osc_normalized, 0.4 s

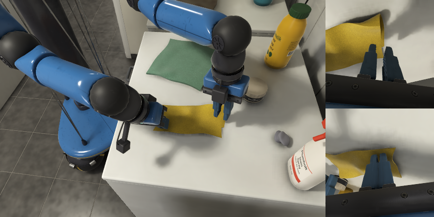R 629 69 21, 6 49 -87, -79 -51 -34, 4. L 717 204 50, 16 -4 -99, 92 37 13, 16. Camera 902 -106 554, -48 32 -82, 60 80 -5

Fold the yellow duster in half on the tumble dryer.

[0.000, 0.000, 0.000, 0.000, 0.000, 0.000, 0.85, -0.036, 0.046, 0.027, 0.055, 0.056, -0.512, 0.34]
